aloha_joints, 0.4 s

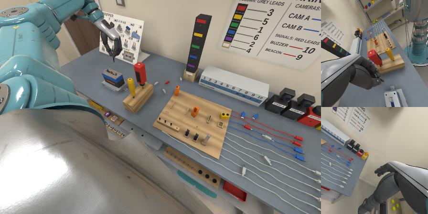R joints 112 93 -69 115 -88 91 -158, 369 -449 406, 0 0 -100, 100 0 0, 96, tips 15 -12 123, 21 106 124, 4 106 125. L joints 119 83 -112 52 120 -98 -82, 339 625 252, -18 6 -98, -55 82 15, 1, tips 15 -39 124, 24 -55 125, 7 -55 125. Torso joints 380. Base. Head 45 52. Camera 98 53 569, 43 43 -79, 71 -71 0
[2.080, 1.452, -1.949, 0.903, 2.086, -1.710, -1.438, 0.01, 0.015, -0.039, 0.124, 0.024, -0.055, 0.125, 0.007, -0.055, 0.125, 1.955, 1.623, -1.201, 2.010, -1.542, 1.591, -2.751, 1.00, 0.015, -0.012, 0.123, 0.021, 0.106, 0.124, 0.004, 0.106, 0.125, 0.380, 0.000, 0.000, 0.000, 0.785, 0.912]

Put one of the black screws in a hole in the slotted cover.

[1.798, 1.367, -1.992, 0.668, 2.270, -1.551, -1.571, 0.00, 0.015, -0.040, 0.124, 0.024, -0.054, 0.125, 0.007, -0.054, 0.125, 1.952, 1.624, -1.200, 2.010, -1.541, 1.592, -2.751, 1.00, 0.015, -0.012, 0.123, 0.021, 0.106, 0.124, 0.004, 0.106, 0.125, 0.380, 0.000, 0.000, 0.000, 0.785, 0.912]
